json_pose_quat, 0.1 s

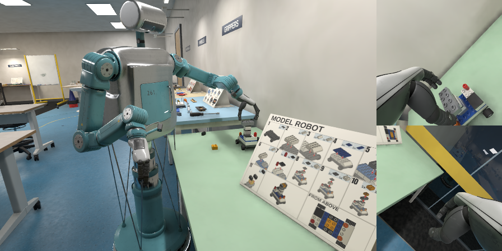R 345 -328 102, 0 0 -100, 71 -70 0, 15, tips 15 26 124, 15 68 125, 7 44 74. L 460 364 168, -1 1 -100, -78 -63 0, 74, tips 15 -2 124, 24 -91 125, 6 -91 125. Base. Camera 825 -777 458, -54 80 -27, 84 55 -4
{"right": {"position": [0.345, -0.328, 0.102], "rotation": [0.002, 0.922, 0.388, 0.000], "gripper": 0.015, "thumb": [0.015, 0.026, 0.124], "index": [0.015, 0.068, 0.125], "middle": [0.007, 0.044, 0.074]}, "left": {"position": [0.460, 0.364, 0.168], "rotation": [0.002, -0.903, 0.430, 0.007], "gripper": 0.074, "thumb": [0.015, -0.002, 0.124], "index": [0.024, -0.091, 0.125], "middle": [0.006, -0.091, 0.125]}, "base": [0.000, 0.000, 0.000]}

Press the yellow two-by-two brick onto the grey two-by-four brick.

{"right": {"gripper": 0.014}, "left": {"position": [0.469, 0.347, 0.173], "gripper": 0.053, "thumb": [0.015, -0.014, 0.124], "index": [0.024, -0.079, 0.125], "middle": [0.006, -0.079, 0.125]}}
